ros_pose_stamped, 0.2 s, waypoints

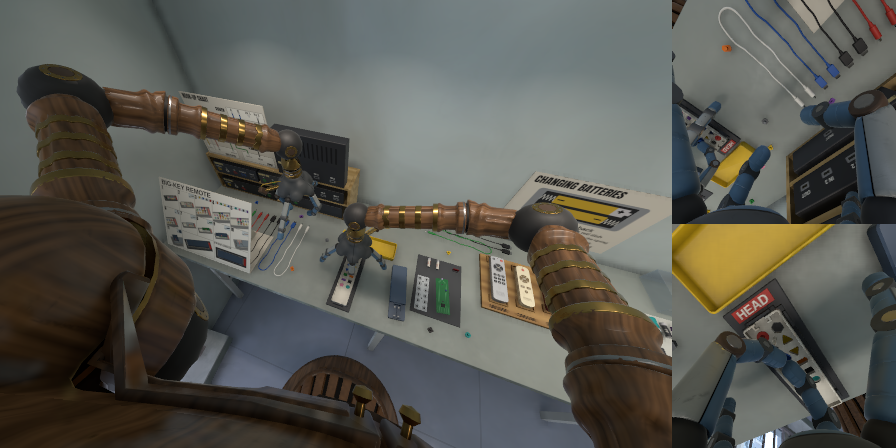R 528 113 49, -1 -1 -100, -98 -20 1, 0, tips 0 -10 163, 122 0 174, 0 10 163, -121 0 174. L 602 358 189, -1 0 -100, 1 100 0, 60, tips 0 40 171, 146 0 158, 0 -40 171, -147 0 157. Base. Head 20 52. Camera 107 29 839, 58 21 -79, 34 -94 0
right_pose: {position: {x: 0.5285, y: 0.1126, z: 0.0488}, orientation: {x: 0.775, y: -0.632, z: 0.002, w: 0.007}}
right_gripper: {position: 0.0005}
right_thumb: {thumb_x: 0.0000, thumb_y: -0.0096, thumb_z: 0.1634}
right_index: {index_x: 0.1221, index_y: -0.0002, index_z: 0.1737}
right_middle: {middle_x: 0.0000, middle_y: 0.0105, middle_z: 0.1630}
right_ring: {ring_x: -0.1211, ring_y: 0.0001, ring_z: 0.1744}
left_pose: {position: {x: 0.6025, y: 0.3578, z: 0.1888}, orientation: {x: -0.006, y: -1.000, z: -0.001, w: 0.004}}
left_gripper: {position: 0.0599}
left_thumb: {thumb_x: 0.0000, thumb_y: 0.0400, thumb_z: 0.1710}
left_index: {index_x: 0.1457, index_y: 0.0000, index_z: 0.1577}
left_middle: {middle_x: 0.0000, middle_y: -0.0395, middle_z: 0.1706}
left_ring: {ring_x: -0.1468, ring_y: 0.0000, ring_z: 0.1568}
base: {forward: 0.0000, left: 0.0000, turn_left: 0.000}
head: {pan: 0.349, tilt: 0.900}

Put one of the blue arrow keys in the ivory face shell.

right_pose: {position: {x: 0.5358, y: 0.1281, z: 0.0298}, orientation: {x: 0.778, y: -0.629, z: 0.000, w: 0.002}}
right_gripper: {position: 0.0003}
right_thumb: {thumb_x: 0.0000, thumb_y: -0.0059, thumb_z: 0.1607}
right_index: {index_x: 0.1228, index_y: -0.0002, index_z: 0.1732}
right_middle: {middle_x: 0.0001, middle_y: 0.0049, middle_z: 0.1596}
right_ring: {ring_x: -0.1215, ring_y: 0.0001, ring_z: 0.1749}
left_pose: {position: {x: 0.6052, y: 0.3582, z: 0.1899}, orientation: {x: 0.001, y: -1.000, z: -0.001, w: 0.000}}
left_gripper: {position: 0.0602}
left_thumb: {thumb_x: 0.0000, thumb_y: 0.0401, thumb_z: 0.1708}
left_index: {index_x: 0.1459, index_y: 0.0000, index_z: 0.1575}
left_middle: {middle_x: 0.0000, middle_y: -0.0394, middle_z: 0.1709}
left_ring: {ring_x: -0.1588, ring_y: 0.0010, ring_z: 0.1418}
base: {forward: 0.0002, left: 0.0003, turn_left: 0.000}
head: {pan: 0.347, tilt: 0.900}
